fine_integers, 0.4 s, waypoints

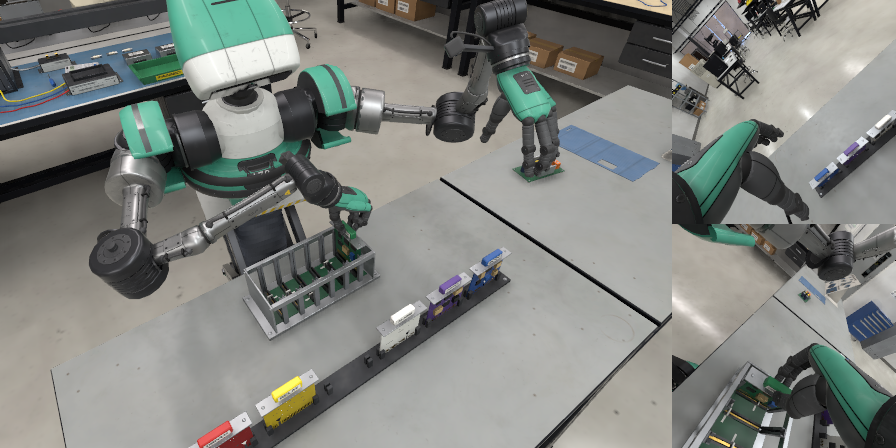R 309 131 143, 0 0 -100, -16 99 0, 9, tips 15 34 124, 24 58 126, 6 58 125, -10 43 56, -22 42 51. L 479 360 366, 0 0 -100, -100 0 0, 96, tips 15 12 123, 21 -106 124, 4 -106 125, -13 -107 122, -28 -104 102. Camera 911 -172 773, -67 31 -68, 43 90 -2
30950,13095,14294,2466,-31317,-25,897,1474,3393,12437,2353,5779,12551,633,5801,12520,-996,4325,5605,-2203,4214,5082,47916,36037,36568,22204,-22224,-10,9600,1503,1199,12308,2112,-10566,12423,398,-10620,12530,-1256,-10691,12154,-2813,-10438,10221

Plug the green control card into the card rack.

30969,13132,13308,2483,-31304,18,0,1620,4896,11942,2205,4975,12274,663,5049,12182,-1006,4348,5600,-2138,4128,5152,47964,36044,36557,22201,-22224,-14,9600,1503,1199,12308,2112,-10566,12423,398,-10620,12530,-1256,-10691,12154,-2813,-10438,10221
